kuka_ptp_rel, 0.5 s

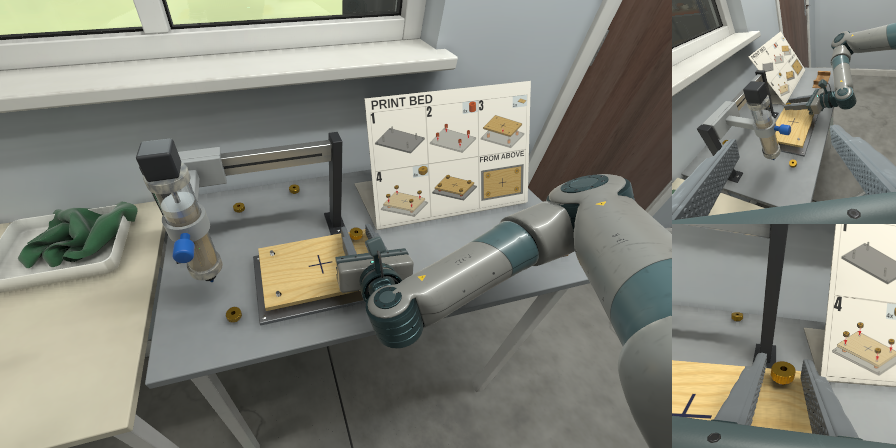R joints 72 39 -113 134 -14 -102 -72, 606 -182 66, 95 -8 -29, -8 -100 0, 42. L joints 23 66 30 129 -55 83 -10, 402 311 391, 37 -82 -44, -91 -41 0, 110. Torso joints 604. Base. Head -14 44. Camera 134 -18 573, 70 -17 -70, -24 -97 0

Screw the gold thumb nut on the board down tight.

R: PTP_REL {A1 7.03, A2 6.67, A3 11.07, A4 4.73, A5 26.62, A6 10.22, A7 0.67}
L: PTP_REL {A1 0.03, A2 0.03, A3 -0.08, A4 -0.04, A5 -0.01, A6 -0.03, A7 -0.03}
